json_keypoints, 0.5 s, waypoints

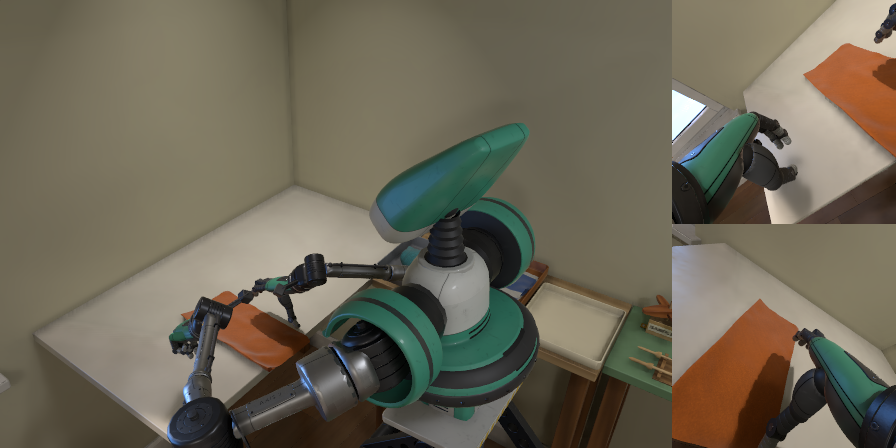R 528 -45 59, 10 10 -99, 99 -7 10, 96, tips 15 -36 106, 21 130 107, 4 130 108, -13 131 104, -31 125 83. L 524 211 104, 0 0 -100, -100 8 0, 31, tips 15 -24 124, 24 -69 125, 6 -70 125, -10 -40 66, -21 -39 59. Base. Camera -347 830 1072, 52 -68 -51, -80 -60 0
{"right": {"points": [515.5, -56.9, 177.6, 470.3, -40.8, 53.3, 585.4, -49.0, 64.4], "thumb": [14.9, -36.0, 105.7], "index": [20.9, 129.7, 106.9], "middle": [4.1, 130.2, 108.1], "ring": [-12.7, 130.8, 104.4], "little": [-30.7, 125.1, 83.3]}, "left": {"points": [524.5, 211.4, 223.5, 498.3, 213.4, 103.6, 549.6, 209.3, 103.4], "thumb": [15.0, -23.5, 124.2], "index": [24.0, -69.4, 125.3], "middle": [6.5, -70.4, 125.1], "ring": [-9.9, -40.1, 66.2], "little": [-21.2, -39.2, 59.5]}, "base": [0.0, 0.0, 0.000]}

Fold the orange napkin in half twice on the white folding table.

{"right": {"points": [473.8, -90.9, 180.6, 435.8, -73.2, 54.1, 549.7, -64.8, 74.2], "index": [20.9, 129.8, 106.8], "middle": [4.1, 130.0, 108.0], "ring": [-12.7, 131.0, 104.3], "little": [-30.4, 125.2, 83.8]}, "left": {"points": [524.4, 211.3, 223.6, 498.3, 213.3, 103.7, 549.5, 209.3, 103.5], "thumb": [15.0, -23.6, 124.2], "middle": [6.2, -70.6, 124.8], "ring": [-10.0, -40.8, 65.8], "little": [-21.1, -39.3, 59.5]}, "base": [-0.1, 0.0, 0.000]}
